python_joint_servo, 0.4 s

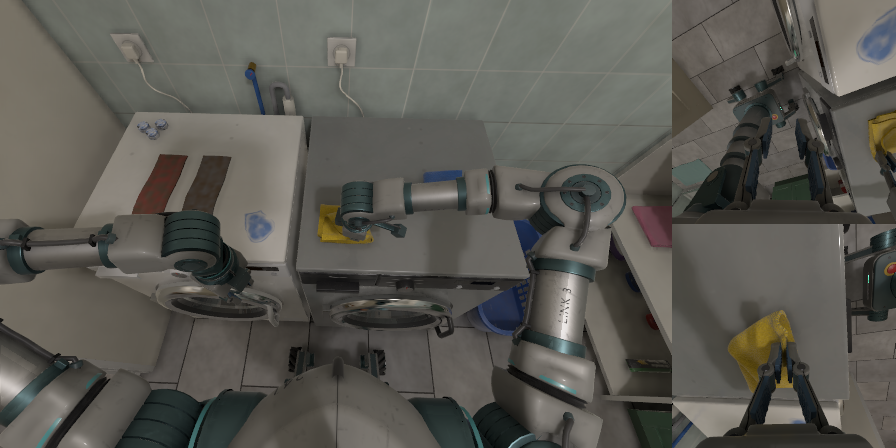R joints 117 21 -110 112 -89 73 12, 459 -38 899, 21 -3 -98, -95 22 -21, 5. L joints 149 55 -120 144 119 -77 143, 282 199 990, 0 0 -100, 90 -43 0, 30. Torso joints 273. Base. Head 2 61. Camera 119 3 1558, 49 1 -87, 3 -100 0
right.servo_j([2.038, 0.375, -1.923, 1.959, -1.550, 1.274, 0.212])
right.gripper.move(0.005)
left.servo_j([2.602, 0.959, -2.097, 2.515, 2.082, -1.352, 2.490])
left.gripper.move(0.030)
torso.move(0.273)
base.move(0.000, 0.000, 0.000)
head.move(0.030, 1.059)

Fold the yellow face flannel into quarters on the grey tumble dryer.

right.servo_j([2.038, 0.221, -1.889, 1.765, -1.459, 1.348, 0.407])
right.gripper.move(0.006)
left.servo_j([2.600, 0.959, -2.099, 2.516, 2.080, -1.349, 2.491])
